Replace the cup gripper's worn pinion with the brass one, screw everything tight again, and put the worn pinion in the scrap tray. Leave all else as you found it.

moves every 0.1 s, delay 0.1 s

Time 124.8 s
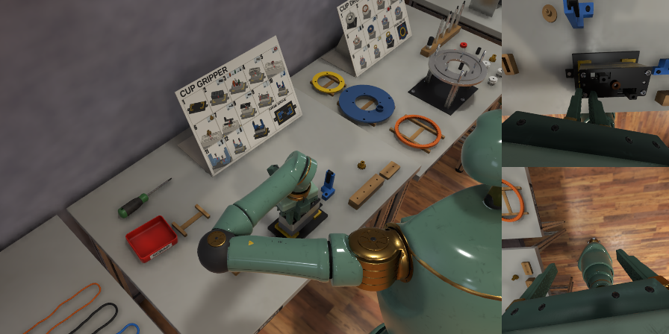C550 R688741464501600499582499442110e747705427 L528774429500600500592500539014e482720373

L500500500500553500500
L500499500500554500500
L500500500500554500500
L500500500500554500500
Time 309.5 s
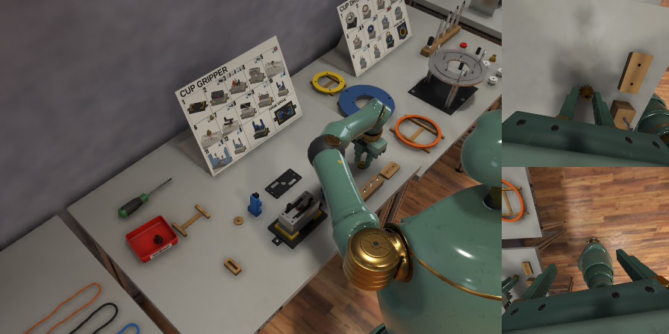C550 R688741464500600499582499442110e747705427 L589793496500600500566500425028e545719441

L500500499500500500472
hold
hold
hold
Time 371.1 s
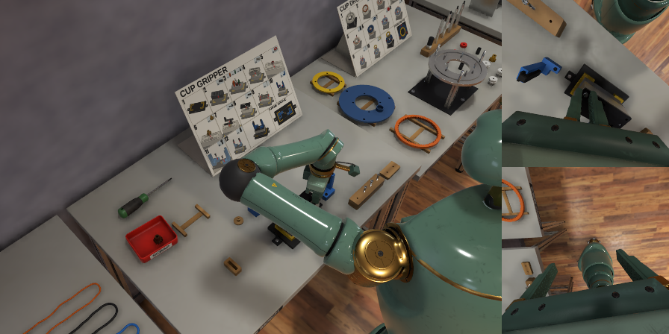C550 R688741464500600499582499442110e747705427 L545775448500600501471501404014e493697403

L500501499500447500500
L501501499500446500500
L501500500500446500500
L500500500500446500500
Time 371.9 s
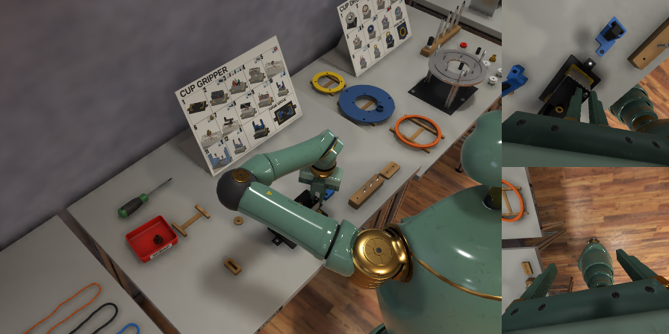C550 R688741464500600499582499442110e747705427 L546775447500600500598500479014e491705402

L500500500500445500500
L500500500500446500500e500506500
L500501500500447500500
L501501499500447500500
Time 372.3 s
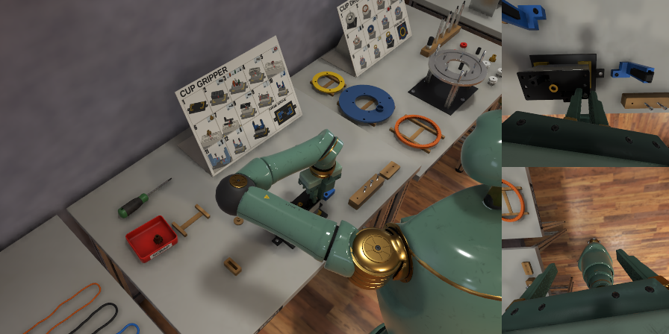C550 R688741464500600499582499442110e747705427 L546775448500600500581500559014e490709402

L500501499500447500500
L500500499500446500500
L501501499500446500500
L501501499500450500500e500506500
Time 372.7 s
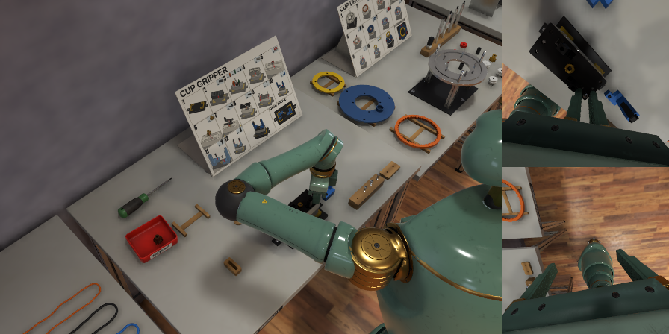C550 R688741464500600499582499442110e747705427 L546775448500600500511500599014e490713401

L500501499500470500500
L500501500500493500486
L501500501500519500500
L500500501500540500500
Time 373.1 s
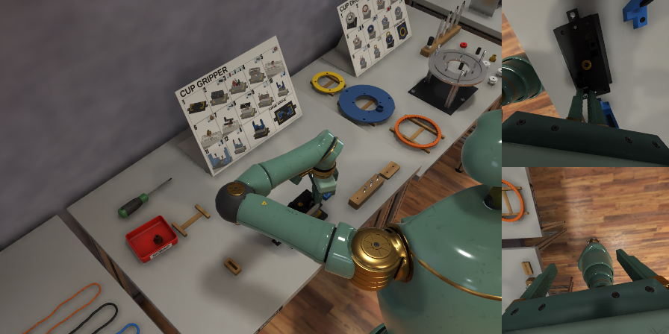C550 R688741464500600499582499442110e747705427 L546775448500600500480500598008e490715401

L500500500500549499500
L500500500500550500500
L500500500500549500500
L500500500500549500500
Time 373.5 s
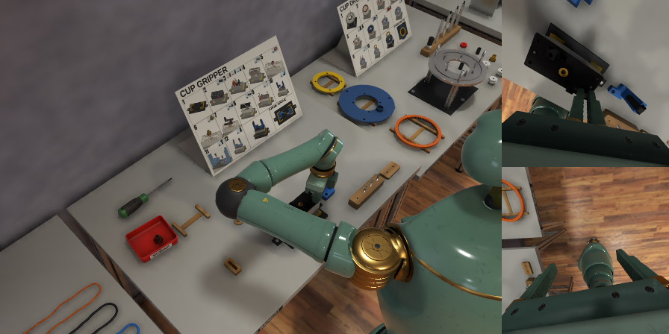C550 R688741464500600499582499442110e747705427 L546775447500600500550500586008e490712402

L500500500500549500500
L500500500500549500500
L500500500500549500500e501490501
L500500499500549500500
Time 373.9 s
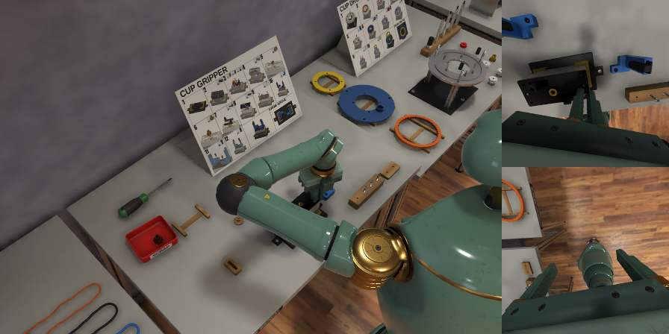C550 R688741464500600499582499442110e747705427 L546775447500600500596500528008e491708402

L500500499500549500500
L499500499500549500500
L499500499500549500500
L499501500500549500500e502489501
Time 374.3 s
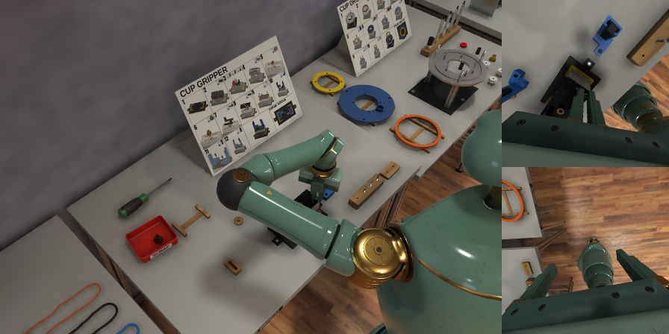C550 R688741464500600499582499442110e747705427 L546775447500600500589500455008e491705402

L499501500500549500500
L499501500500549500500
L499501500500549500500
L499501500500549500500
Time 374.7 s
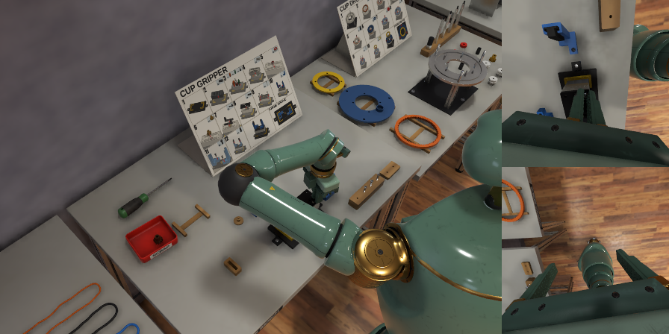C550 R688741464500600499582499442110e747704427 L546775447500600500533500406008e492701403

L499501500500549500500
L499501500501546500500
L499501501501528500500
L499501501500509500500
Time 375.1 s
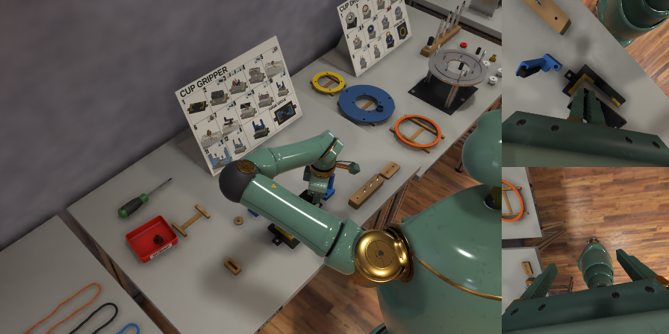C550 R688741464500600499582499442110e747705427 L545775447500600500466501406008e493698403

hold
hold
hold
hold
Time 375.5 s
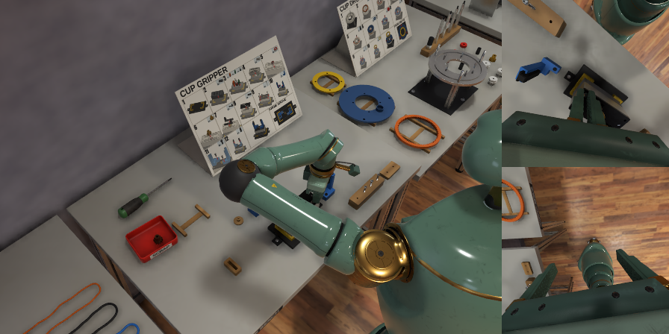C550 R688741464500600499582499442110e747705427 L545775447500600500462500407008e493698403

L499501501501521501500
L499501500501543501500
L499501500500551500500
L499501500500547500500
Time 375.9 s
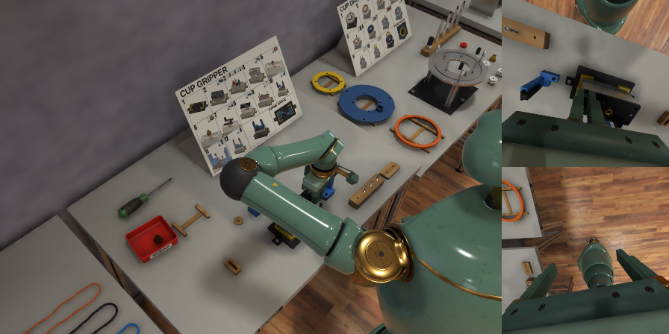C550 R688741464500600499582499442110e747705427 L545775447500600501428500431008e493697403

L499501501500529500500
hold
hold
L499501501501500500500
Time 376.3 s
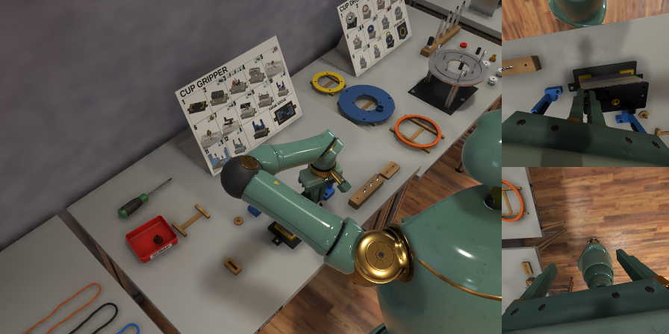C550 R688741464500600499582499442110e747705427 L545775448500600500408500460008e494695403

hold
hold
L499501501500500500514
L499501500500500500507
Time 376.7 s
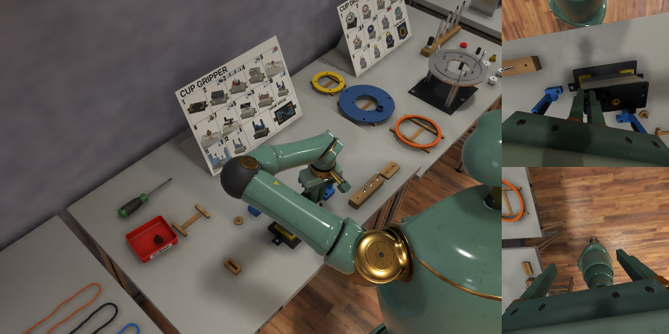C550 R688741464500600499582499442110e747705427 L545775448500600500408501461009e494695403

L499501500
hold
hold
hold
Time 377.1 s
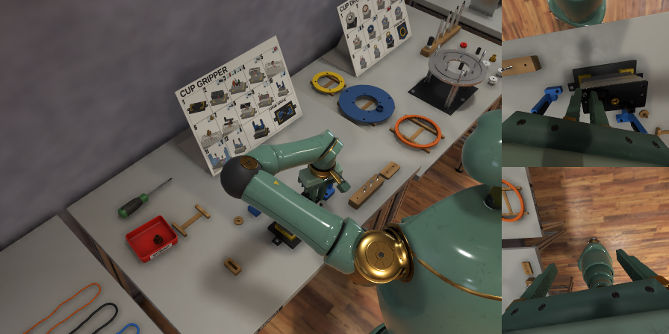C550 R688741464500600499582499442110e747705427 L545775448500600500408500461015e494695403

L501497500
L500491500
L500484500e501489496
L500478499
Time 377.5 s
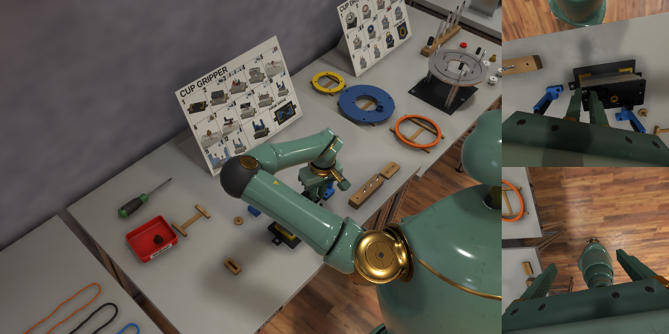C550 R688741464501600499582499442110e747705427 L545772448500600500408500461015e494694403

L505478502500487500500
L513483506500465500500
L518490509500451500500
L520497509500447500500
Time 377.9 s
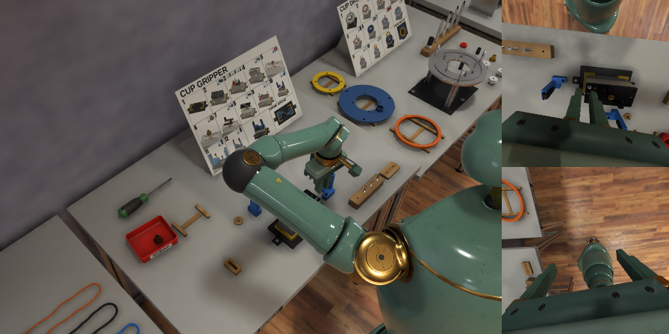C550 R688741464501600499582499442110e747705427 L549764449500600501427501431015e495690403

L520501508500446500500
L520501508500446500500
L520501509500446500500e512505518
L520501508501446499500e512504516
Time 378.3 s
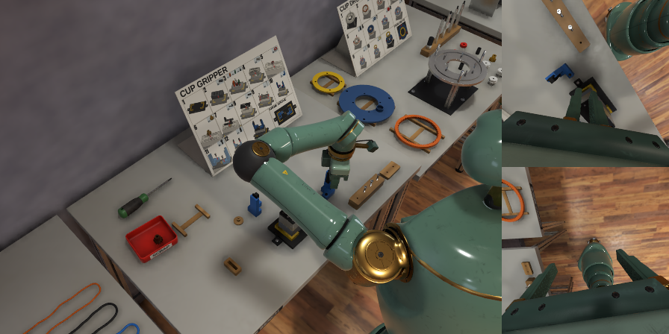C550 R688741464501600499582499442110e747705427 L558764453499600500502500400015e500692411

L520501508501447499500
L519500509500447500500
L519501510500446500500
L520501509501446500500
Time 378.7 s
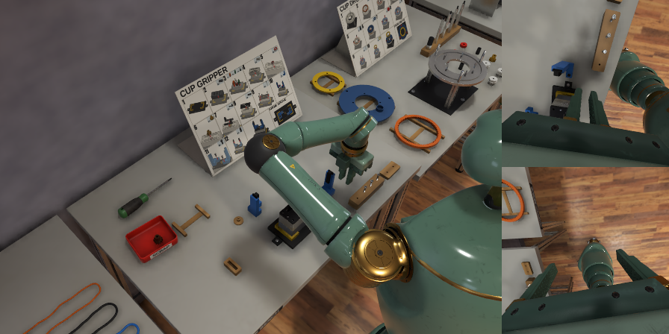C550 R688741464501600499582499442110e747705427 L567764457499600500575500433015e506694419

L521501509501446500500
L521500509500446500500
L520501508500447500500
L520502508501446500500
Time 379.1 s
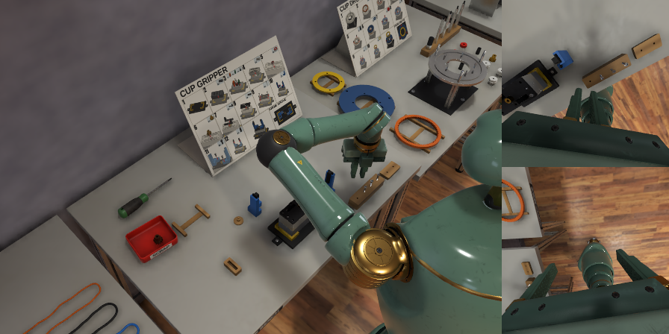C550 R688741464501600499582499442110e747705427 L577765461499600499599501511015e513698426

L519506507501450500500
L516512506500458500500
L511519504500470499500
L507526503501482499500
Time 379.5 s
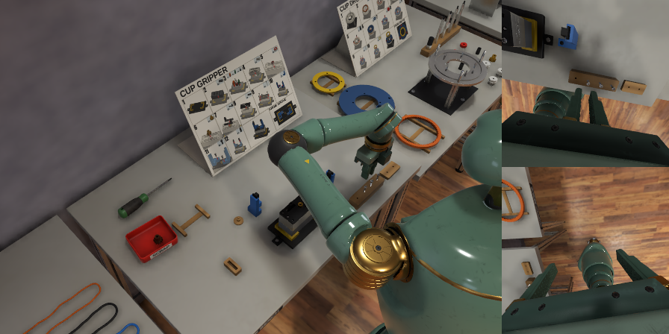C550 R688741464501600499582499442110e747705427 L585769464500600499569501573015e520704431

L504526502501491500500
L501519500
L499511499
L499503500500500500500
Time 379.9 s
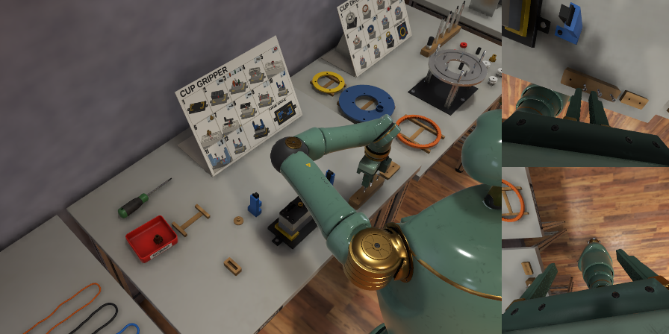C550 R688741464500600499582499442110e747705427 L586779465500600500559500581015e522712433

L500500500
hold
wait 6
L499502499
L499505499
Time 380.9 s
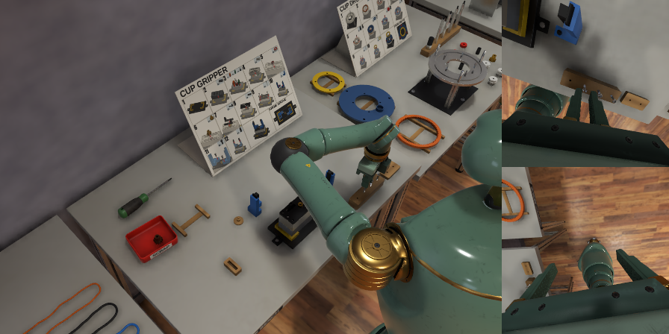C550 R688741464500600499582499442110e747705427 L586779465500600500559500581015e522713433

L499508499
L500510499
L500508499
L500505499
